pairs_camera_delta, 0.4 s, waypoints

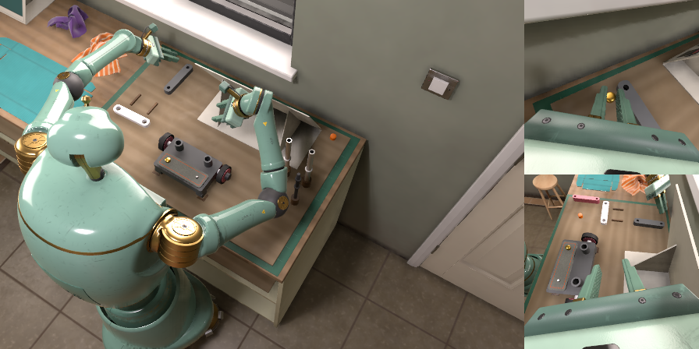R -138 -197 1500, -63 4 77, 28 -92 27, 38. L -339 -455 1826, 73 9 68, 32 83 -46, 17. Base. Camera 2248, 0 -48 -88

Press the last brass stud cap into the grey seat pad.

R: position x=+80 y=+24 z=-56 | L: position x=+27 y=+69 z=-127 rotation rx=+0.1 ry=+10.8 rz=+19.4 grip=-17 | base forward=+0 left=+0 turn_left=+0.0
